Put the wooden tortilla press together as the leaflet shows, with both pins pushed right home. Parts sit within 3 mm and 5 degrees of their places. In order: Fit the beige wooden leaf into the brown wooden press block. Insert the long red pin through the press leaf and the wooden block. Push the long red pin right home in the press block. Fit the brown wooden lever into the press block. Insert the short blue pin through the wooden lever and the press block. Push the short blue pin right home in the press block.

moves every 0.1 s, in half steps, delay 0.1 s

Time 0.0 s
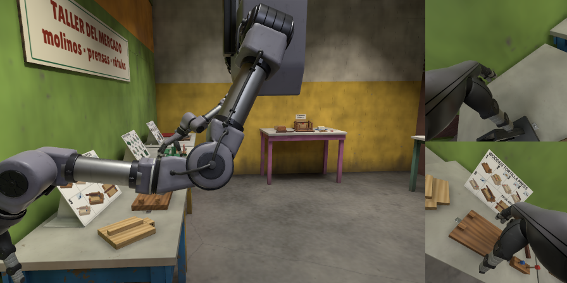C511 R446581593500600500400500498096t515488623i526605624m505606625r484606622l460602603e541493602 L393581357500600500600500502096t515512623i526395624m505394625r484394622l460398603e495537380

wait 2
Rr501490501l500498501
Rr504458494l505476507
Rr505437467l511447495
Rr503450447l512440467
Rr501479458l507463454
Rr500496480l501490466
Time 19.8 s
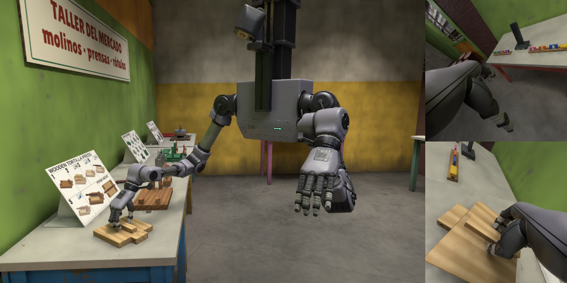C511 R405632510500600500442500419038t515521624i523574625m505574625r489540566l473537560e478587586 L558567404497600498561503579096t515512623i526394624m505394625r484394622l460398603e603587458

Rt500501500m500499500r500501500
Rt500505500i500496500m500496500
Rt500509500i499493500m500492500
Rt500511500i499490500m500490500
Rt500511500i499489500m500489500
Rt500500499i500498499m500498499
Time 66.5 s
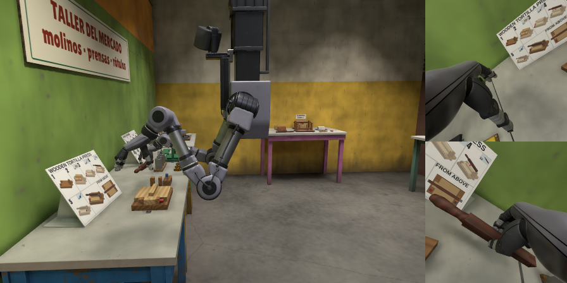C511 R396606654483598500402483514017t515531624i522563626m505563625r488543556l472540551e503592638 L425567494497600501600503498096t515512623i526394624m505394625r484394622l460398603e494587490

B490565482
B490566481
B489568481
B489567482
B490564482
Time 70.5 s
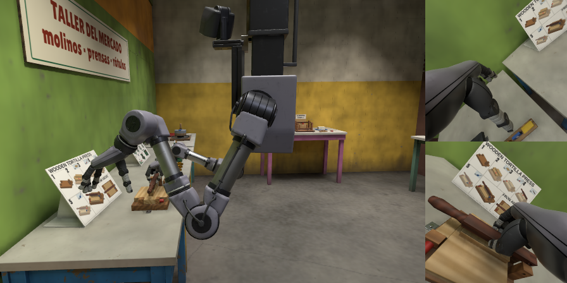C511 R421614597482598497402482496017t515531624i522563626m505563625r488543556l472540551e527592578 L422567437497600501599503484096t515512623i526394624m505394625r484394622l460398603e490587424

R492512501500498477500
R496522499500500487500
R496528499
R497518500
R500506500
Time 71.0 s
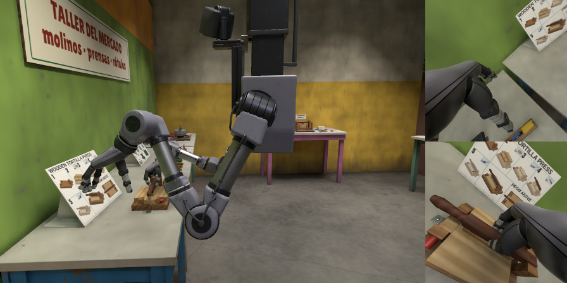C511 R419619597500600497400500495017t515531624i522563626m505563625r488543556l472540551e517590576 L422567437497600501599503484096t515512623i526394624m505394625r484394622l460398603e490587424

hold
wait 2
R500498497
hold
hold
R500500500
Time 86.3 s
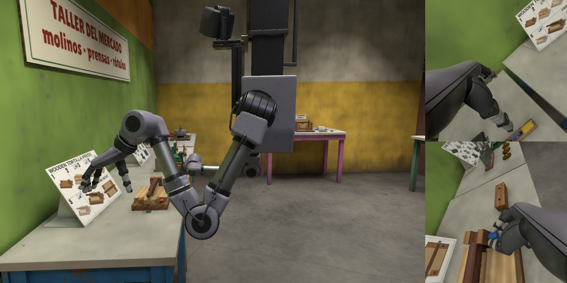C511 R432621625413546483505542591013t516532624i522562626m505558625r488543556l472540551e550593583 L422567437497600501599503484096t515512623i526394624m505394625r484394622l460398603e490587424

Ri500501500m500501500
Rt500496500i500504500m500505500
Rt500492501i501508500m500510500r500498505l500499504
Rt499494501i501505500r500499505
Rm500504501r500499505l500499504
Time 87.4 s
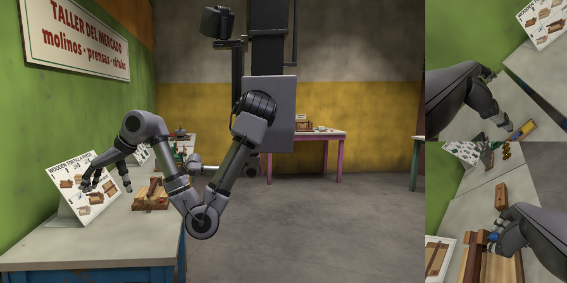C511 R432621625413546483505542591028t515525624i522568626m505568625r489540566l473538559e550593583 L422567437497600501599503484096t515512623i526394624m505394625r484394622l460398603e490587424

R516502500
R532502498
R538500494
R530496488
R511494480
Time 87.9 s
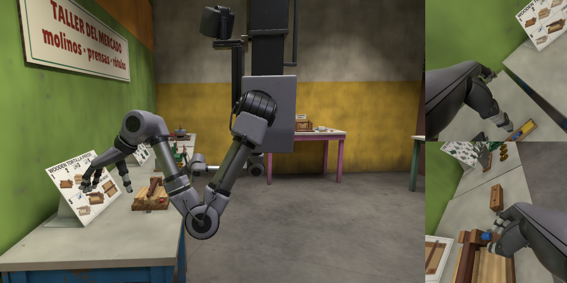C511 R439620624413546483505542591028t515525624i522568626m505568625r489540566l473538559e557592584 L422567437497600501599503484096t515512623i526394624m505394625r484394622l460398603e490587424

R499496476
R494498482
hold
hold
hold
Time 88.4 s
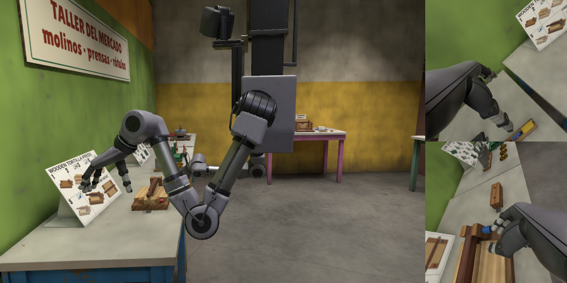C511 R438620620413546483505542591028t515525624i522568626m505568625r489540566l473538559e557593581 L422567437497600501599503484096t515512623i526394624m505394625r484394622l460398603e490587424

R499500502
R494500501
R490500500
R488500498
R489500501
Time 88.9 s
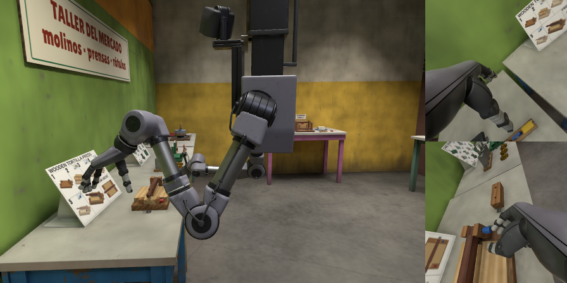C511 R437620621413546483505542590028t515525624i522568626m505568625r489540566l473538559e555594581 L422567437497600501599503484096t515512623i526394624m505394625r484394622l460398603e490587424

R489498501
R488498498
R488500498
R487500497
R485500496
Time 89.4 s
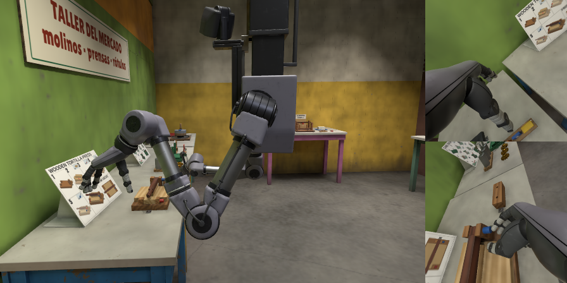C511 R435620621413546484505542591027t515525624i522567625m505568625r489540566l473538559e553594580 L422567437497600501599503484096t515512623i526394624m505394625r484394622l460398603e490587424

R498500499i500501500
hold
Ri500501500
hold
Ri500501500
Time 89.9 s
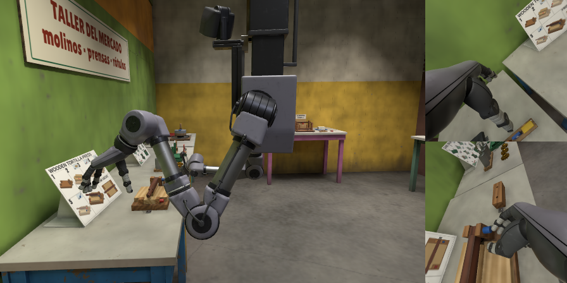C511 R435620621413546483505542591028t515525624i522568625m505568625r489540566l473538559e553594580 L422567437497600501599503484096t515512623i526394624m505394625r484394622l460398603e490587424

hold
R511494499t500496500i501506500m500504500
R538486500503496500500t500493500i501511500m500507500
R556472504508490496500t500490500i501511500m500510500
R553454504513480493500t500489500i501510500m500511500
R539442503516474493500t500489500i501509500m500511500
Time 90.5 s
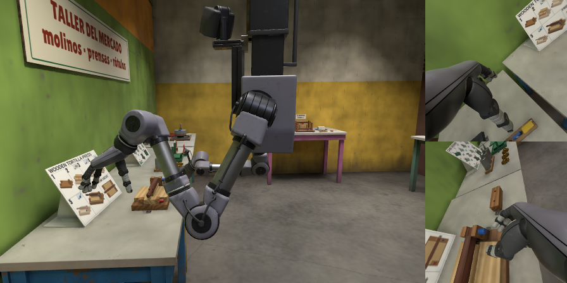C511 R445614621415549480499537593049t515515624i524580625m505579625r489540566l473538559e565589589 L422567437497600501599503484096t515512623i526394624m505394625r484394622l460398603e490587424

R529438503519472492500t500489500i501509500m500511500
R529438503520470491500t500491500i501507500m500508500
R530440504520470491500
R523454503513478493500i500502500
R508476499505488497500
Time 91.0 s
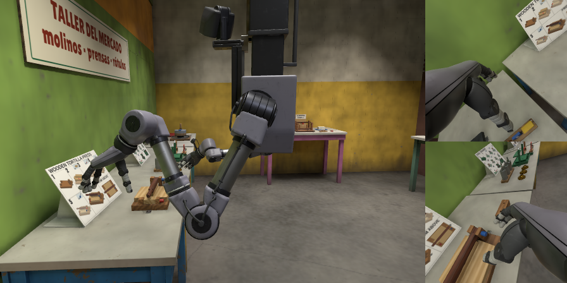C511 R453600621425559470479522595072t515503624i524590625m505590625r489540566l473538559e575570610 L422567437497600501599503484096t515512623i526394624m505394625r484394622l460398603e490587423

R500496497
hold
hold
hold
hold
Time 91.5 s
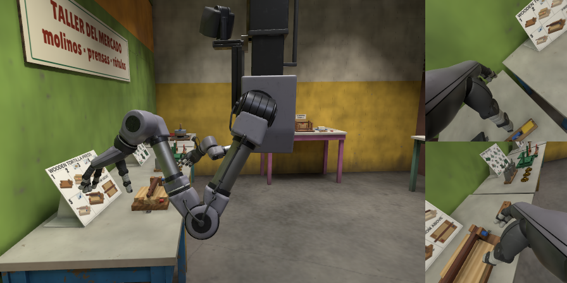C511 R453598621427560468477522595072t515503624i524590625m505590625r489540566l473538559e576561617 L422567437497600501599503484096t515512623i526394624m505394625r484394622l460398603e490587424

hold
hold
hold
hold
hold
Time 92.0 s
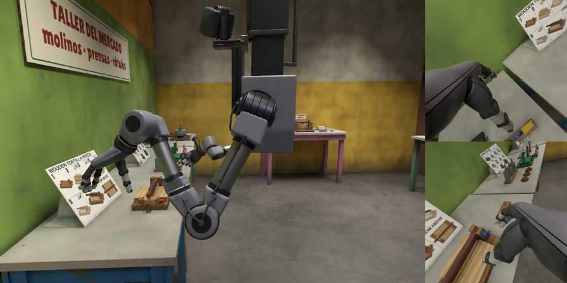C511 R453598621427560468477522595072t515503624i524590625m505590625r489540566l473538559e576561617 L422567437497600501599503484096t515512623i526394624m505394625r484394622l460398603e490587424

hold
hold
hold
hold
hold
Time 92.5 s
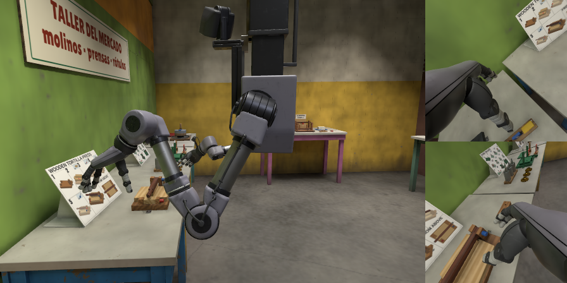C511 R453598621427560468477522595072t515503624i524590625m505590625r489540566l473538559e576561617 L422567437497600501599503484096t515512623i526394624m505394625r484394622l460398603e490587424

done
